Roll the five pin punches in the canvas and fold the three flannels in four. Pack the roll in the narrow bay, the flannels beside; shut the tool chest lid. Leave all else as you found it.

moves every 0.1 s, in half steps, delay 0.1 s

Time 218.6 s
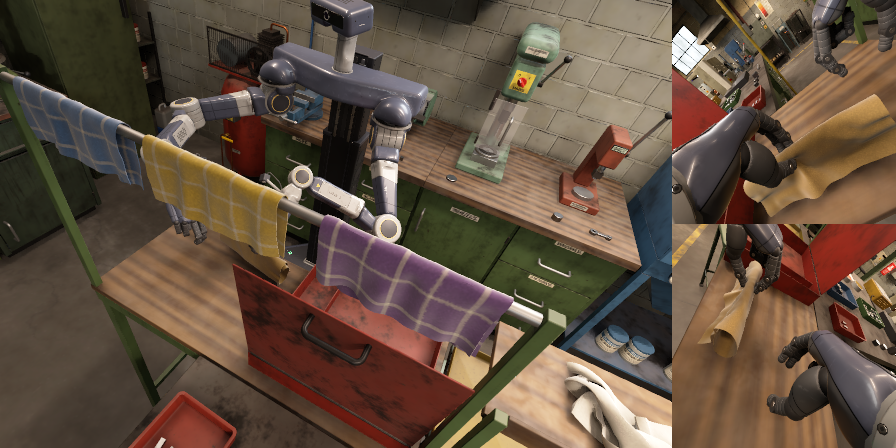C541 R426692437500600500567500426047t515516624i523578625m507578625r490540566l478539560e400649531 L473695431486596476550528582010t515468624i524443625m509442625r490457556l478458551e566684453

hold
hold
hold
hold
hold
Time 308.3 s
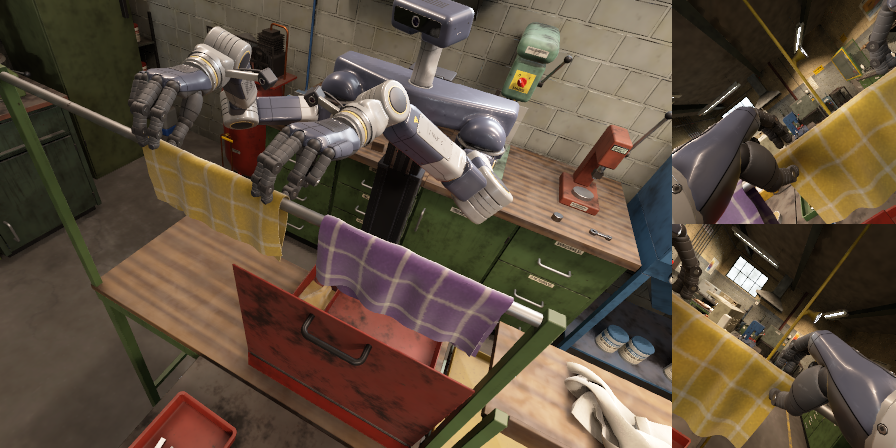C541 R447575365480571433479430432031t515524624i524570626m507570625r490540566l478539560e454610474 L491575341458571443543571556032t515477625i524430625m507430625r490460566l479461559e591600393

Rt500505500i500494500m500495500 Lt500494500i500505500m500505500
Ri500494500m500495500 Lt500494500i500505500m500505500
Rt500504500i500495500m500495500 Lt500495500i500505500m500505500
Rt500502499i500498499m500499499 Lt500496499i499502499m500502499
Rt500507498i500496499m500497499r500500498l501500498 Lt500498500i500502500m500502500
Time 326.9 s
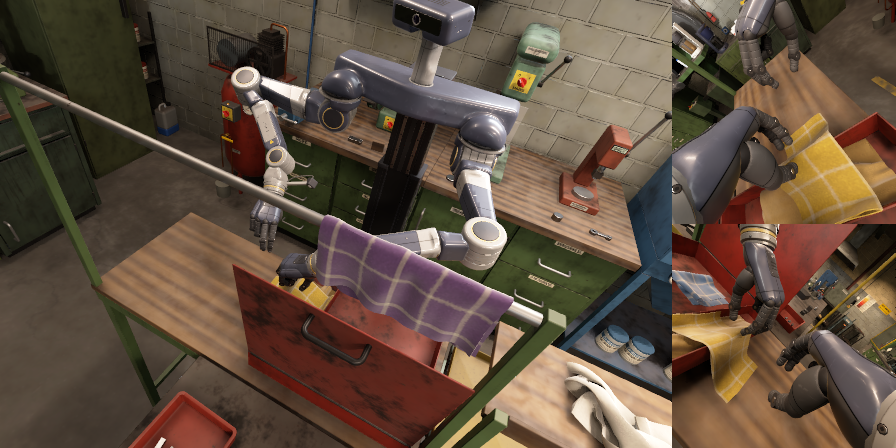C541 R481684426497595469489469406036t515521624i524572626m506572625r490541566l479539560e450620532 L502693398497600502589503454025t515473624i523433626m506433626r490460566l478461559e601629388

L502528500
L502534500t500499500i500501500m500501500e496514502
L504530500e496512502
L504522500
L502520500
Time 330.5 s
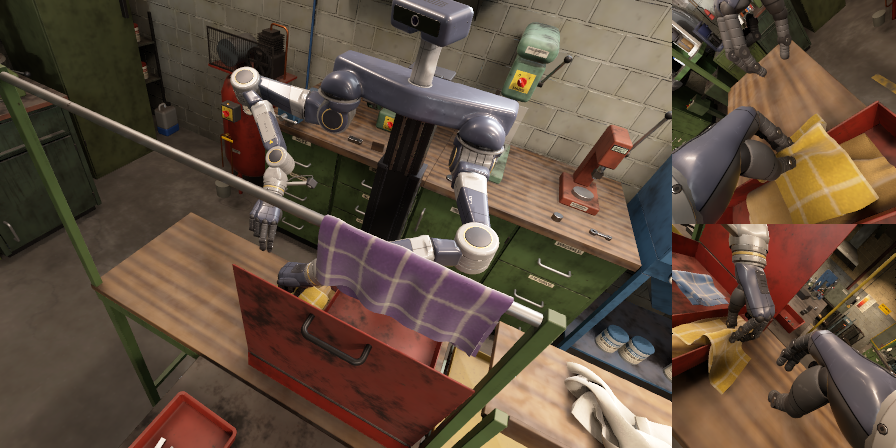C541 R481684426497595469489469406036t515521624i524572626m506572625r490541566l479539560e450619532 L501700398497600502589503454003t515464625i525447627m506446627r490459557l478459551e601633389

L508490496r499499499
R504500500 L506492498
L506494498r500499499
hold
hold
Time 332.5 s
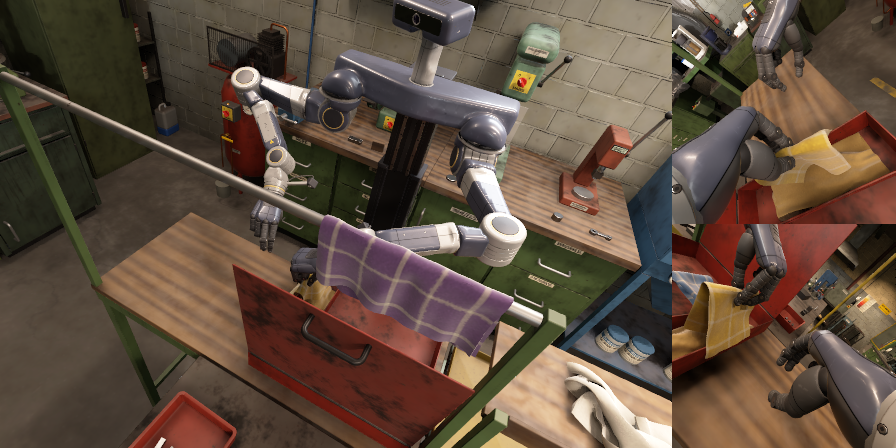C541 R481685426497595469488469406036t515521624i524573626m506572625r490541566l479539560e450620532 L509680394497600502589503454000t514463625i525449626m505448626r490457556l478458551e609621386

L510446498e506474500
L508458498
L506470500
L504482500
hold
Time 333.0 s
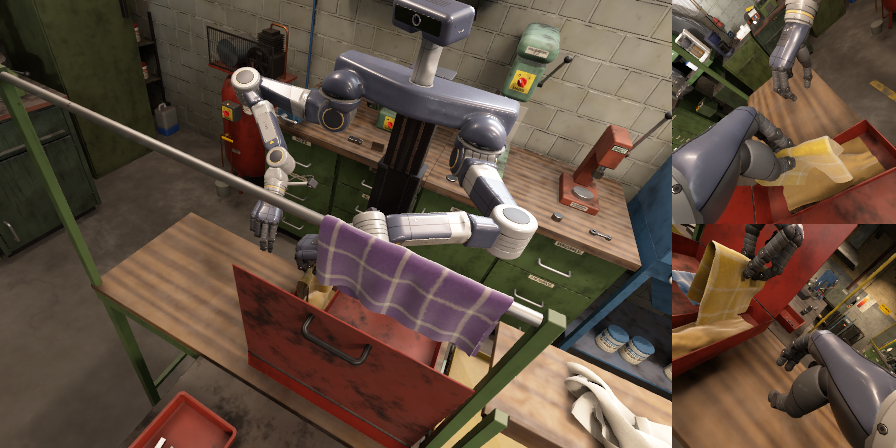C541 R481684426497595469489469406036t515521624i524573626m506572625r490541566l479539560e450620532 L511668393497600502589503454000t514464625i525450626m505448626r490457556l478458551e611616386

hold
hold
hold
hold
hold
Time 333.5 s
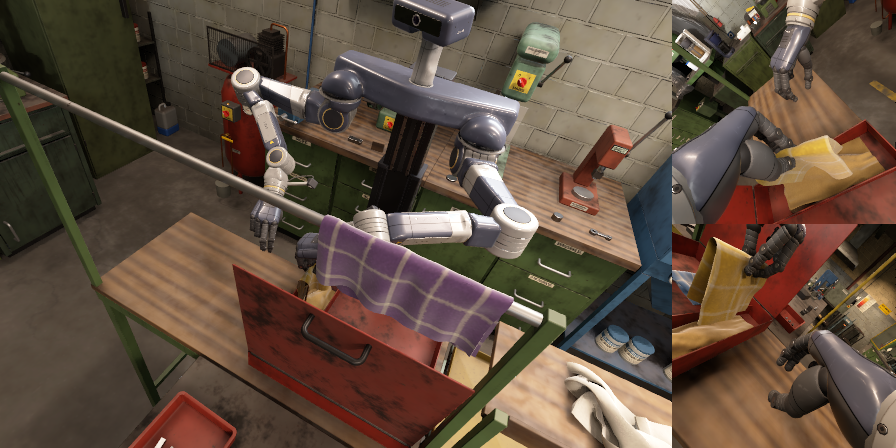C541 R481684426497595469489469406036t515521624i524573626m506572625r490541566l479539560e450620532 L511668393497600502589503454000t514464625i525450626m505448626r490457556l478458551e611616386

hold
hold
hold
hold
hold
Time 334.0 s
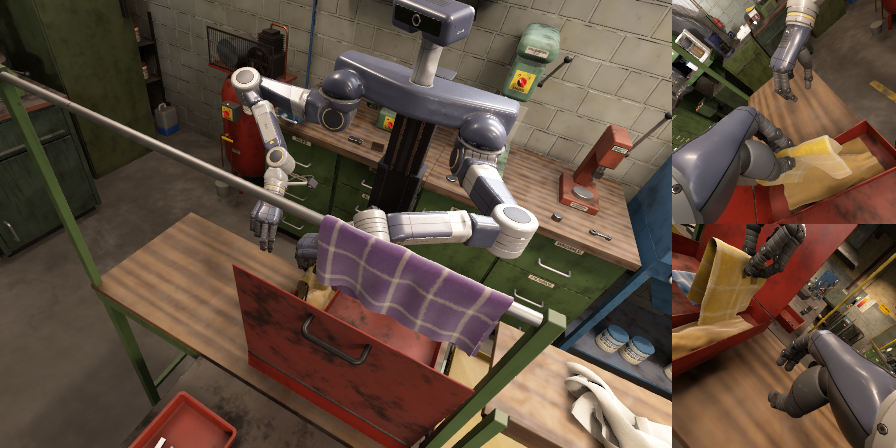C541 R481684426497595469489469406036t515521624i524573626m506572625r490541566l479539560e450620532 L511668393497600502589503454000t514464625i525450626m505448626r490457556l478458551e611616386

hold
hold
hold
hold
hold
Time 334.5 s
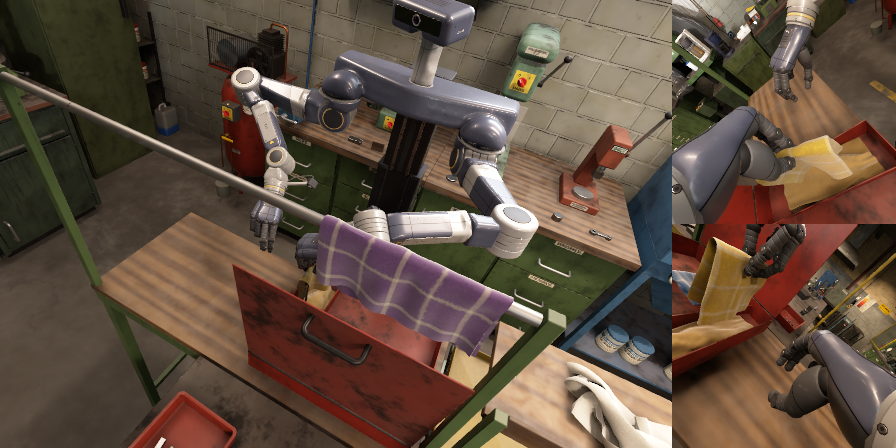C541 R481684426497595469489469406036t515521624i524573626m506572625r490541566l479539560e450620532 L511668393497600502589503454000t514464625i525450626m505448626r490457556l478458551e611616386

hold
hold
hold
hold
hold
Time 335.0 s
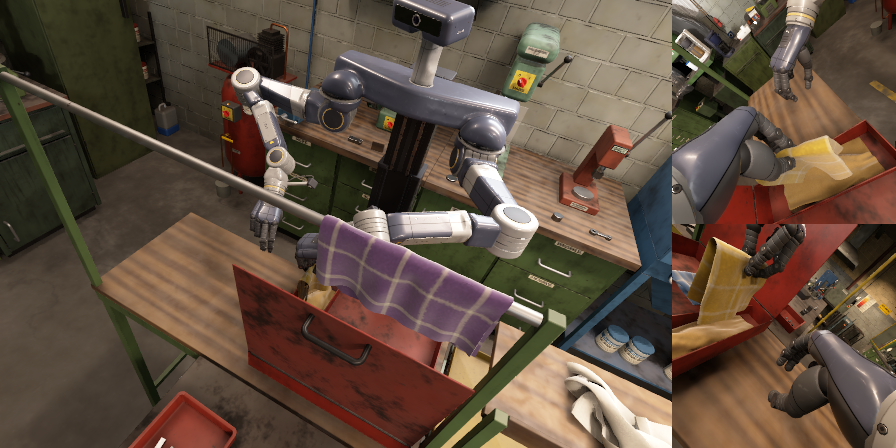C541 R481684426497595469489469406036t515521624i524573626m506572625r490541566l479539560e450620532 L511668393497600502589503454000t514464625i525450626m505448626r490457556l478458551e611616386

hold
hold
hold
hold
hold
L512506508500500502500
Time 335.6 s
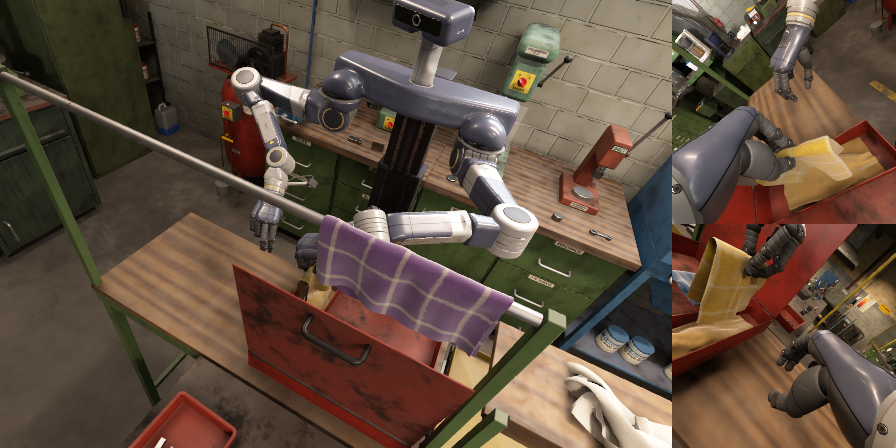C541 R481684426497595469489469406036t515521624i524573626m506572625r490541566l479539560e450620532 L511668393497600502589503454000t514464625i525450626m505448626r490457556l478458551e611616386

L527514515
L539520523502500504500
L547526524e550512502
L549530520502500504500
L547532514502500504500
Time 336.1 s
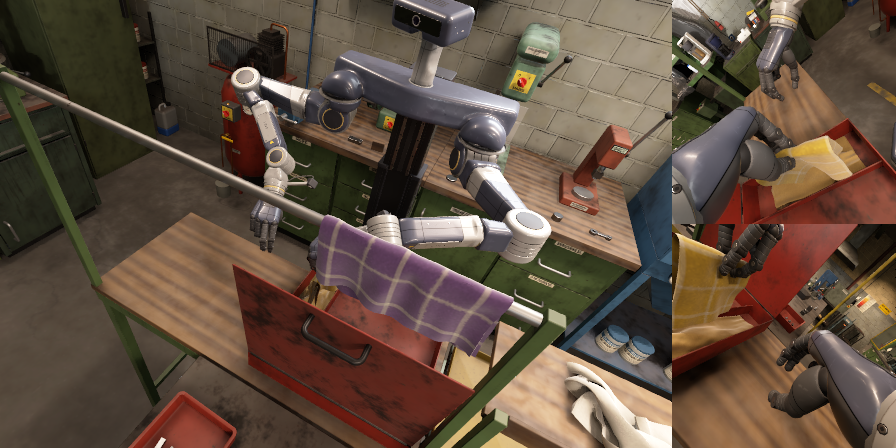C541 R481684426496595469489469406036t515521624i524573626m506572625r490541566l479539560e450620532 L520674398495600503589506454000t514464625i525450626m505448626r490457556l478458551e622619386

L542532504502500504500
L538530495502500506500
L538528489502500506500
L540526486502500504500e536524511
L539524484502500504500e535520513
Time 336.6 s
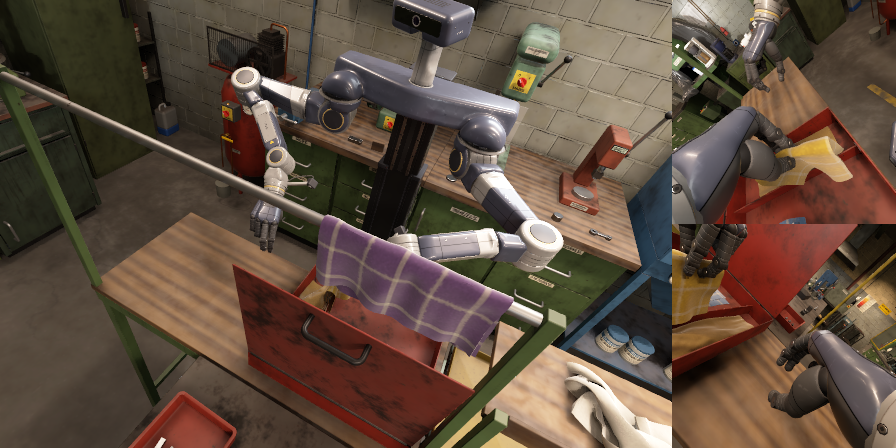C541 R481684426497595469489469406036t515521624i524573626m506572625r490541566l479539560e450620532 L532684396490599505588512455000t514464625i525450626m505448626r490457556l478458551e634627389

L539522482502500504500e535524515
L539522482502500504500e533526515
L537522485502500504500e531528515
L535524483502500504500e527528517
L535528483502500504500e525528517
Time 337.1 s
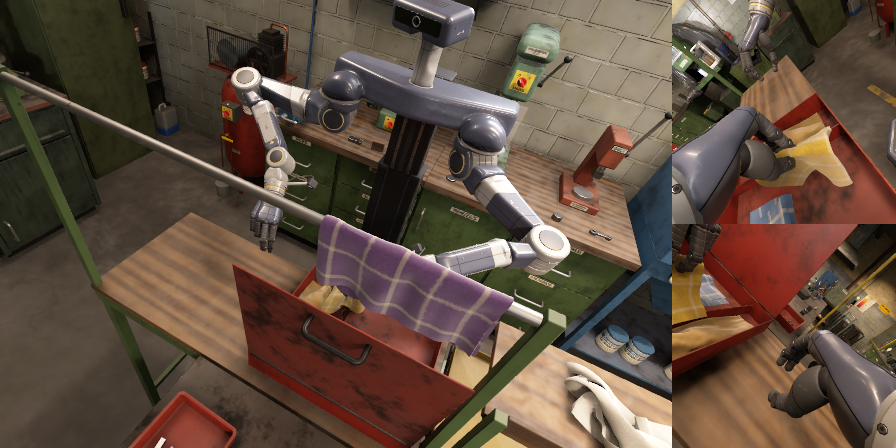C541 R482684426497595469489469406036t515521624i524573626m506572625r490541566l479539560e450620532 L540689391486599507588516455000t514464625i525450626m505448626r490457556l478458551e643635393

L533532485502500504500e521526517
L532532487
L530532487502500502500
L530534489502500504500
L528532489
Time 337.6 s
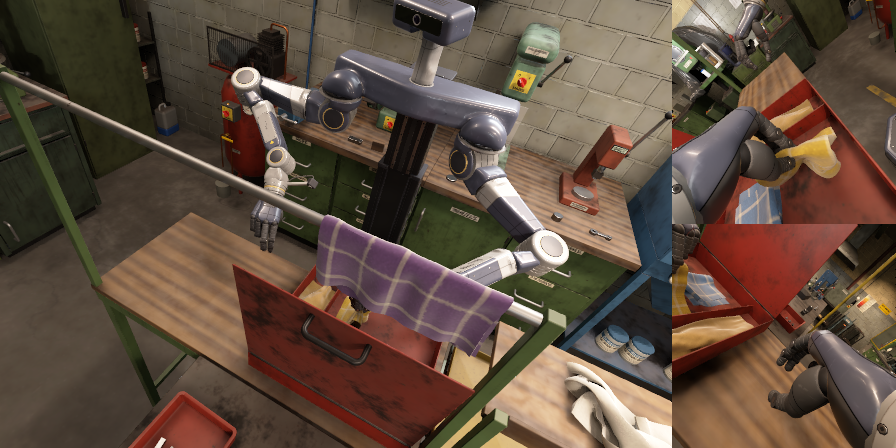C541 R482684426497595469489469406036t515521624i524573626m506572625r490541566l479539560e450620532 L549699387483598509587520456000t514464625i525450626m505448626r490457556l478458551e649642399

L526528489500500502500
L524526489502500502500
L522524491502500504500
L522524493e506514510
L522522491500500502500e506510506
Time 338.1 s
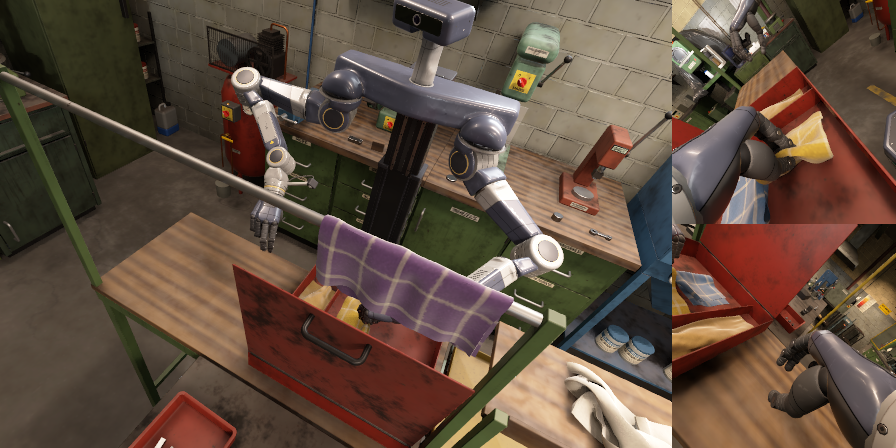C541 R481684426496595469489469406036t515521624i524573626m506572625r490541566l479539560e450620532 L555706384480597510587523456000t514464625i525450626m505448626r490457556l478458551e651648402

L518520491500500502500e504512506
L516518495502500502500e502512508
L516514495502500502500e502510508
L516512495500500502500e502508506
L514510495500500502500
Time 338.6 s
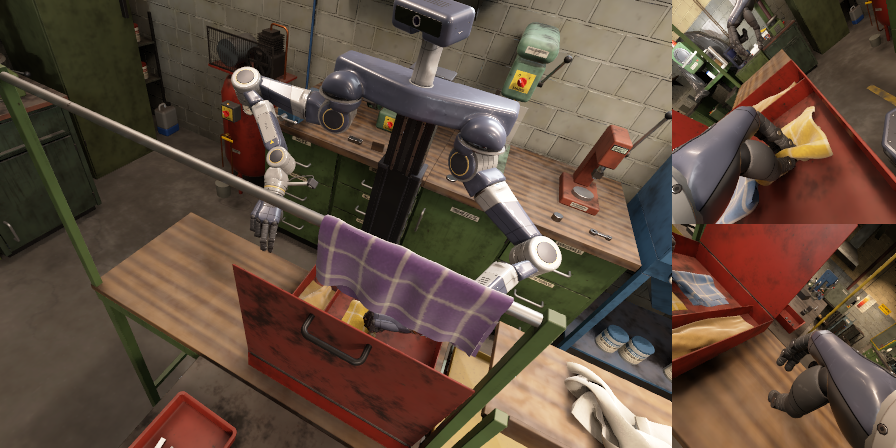C541 R482684426496595469489469406036t515521624i524573626m506572625r490541566l479539560e450620532 L559711382478597511586525456000t514464625i525450626m505448626r490457556l478458551e653651404

L510508498
hold
L502500500500500500500
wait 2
L504502500
L508502498t503480493i496508497m501508496r500501502l500501501
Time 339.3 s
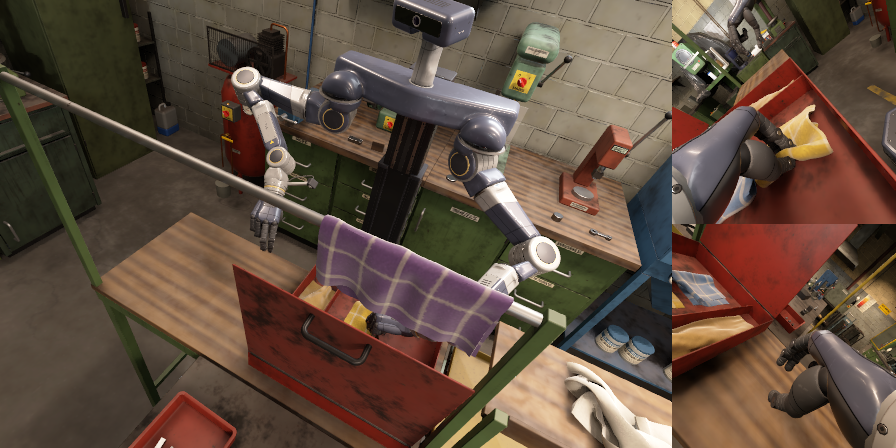C541 R482684426496595469489469406036t515521624i524573626m506572625r490541566l479539560e450620532 L560712381477597512586526456000t514464625i525450626m505448626r490457556l478458551e653651405

L508500498t501495497i499496500m502496498r500502506l501501503
L508500498t501497499i499496499m501497499r500503507l501502507
L508500498t501507499i500489500m500488500r500501507l500501505
L506500500t501512500i499482498m500485500
L504498500i500485499m500488500r500500502l500500502
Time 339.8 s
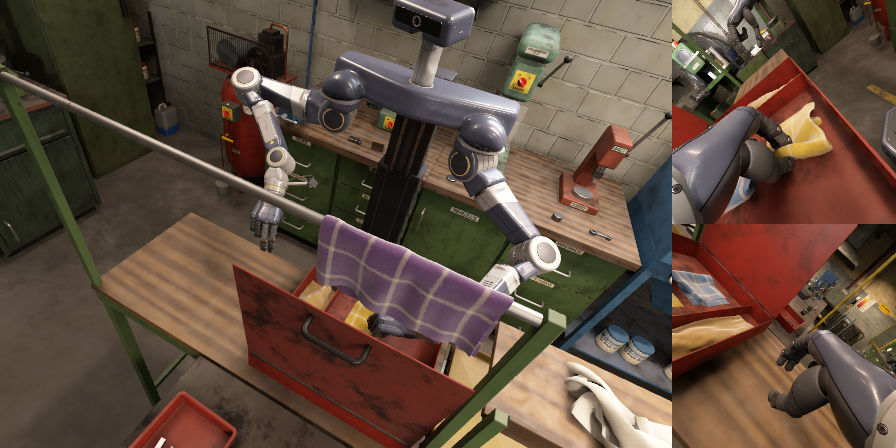C541 R482684426497595469489469406036t515521624i524573626m506572625r490541566l479539560e450620532 L562712380477597512586526456011t515466624i524442626m506439625r490460564l478460557e654652406

Lt500505500i500494500m500496500r500500502
Lm500501500
Lt500499500i500502500l500500501
hold
Li500501500
Ll501501501
L498500502
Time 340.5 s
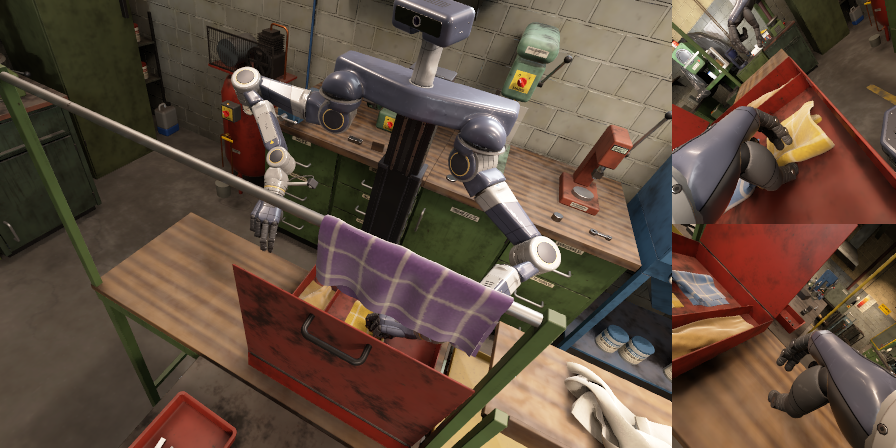C541 R482684426496595469489469406036t515521624i524573626m506572625r490541566l479539560e450620532 L562712380477597512586526456026t515474624i524433625m506433625r490460566l479461559e654652406

hold
L500498502
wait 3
L504494502
L504488500498500498500i500499500
L506482500496500494500
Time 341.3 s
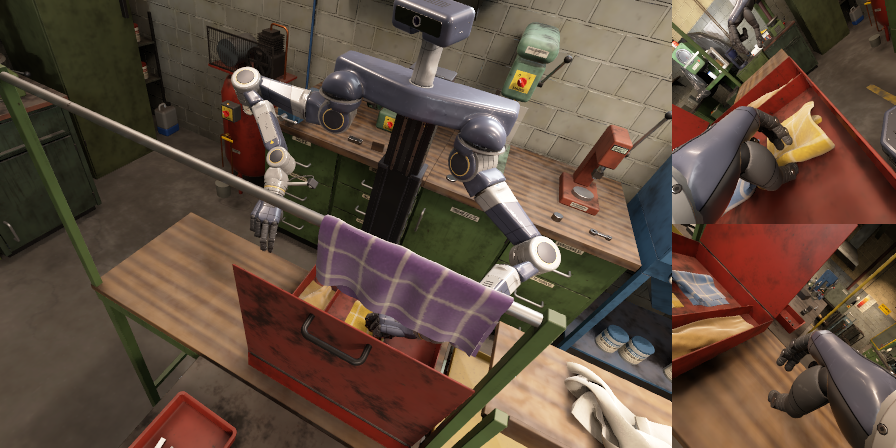C541 R482684426496595469489469406036t515521624i524573626m506572625r490541566l479539560e450620532 L562711380478597511586525456026t515474624i524433625m506433625r490460566l479461560e654651405

L506478500496500492500t500501500m500499500
L506474500498498492500e506470490
L504470500498492492500t500502500i500498500m500498500e510466492
L500462504496484490500
L498456506496476490500t500502500i500498500m500498500
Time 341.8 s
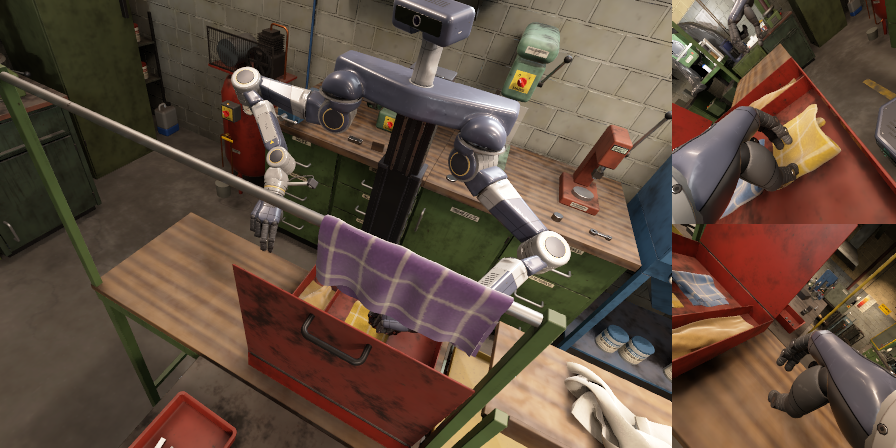C541 R482684426497595469489469406036t515521624i524573626m506572625r490541566l479539560e450620532 L564705380485599508590517459029t515475624i524431625m506431625r490460566l479461560e657642404

L498452508496472492500
L498454508498470492500i500499500e522450501
L500454506500470496500t500501500m500499500e520448503
L500456502500470500500t500502500i500499500m500499500
L500454500498468500500i500499500
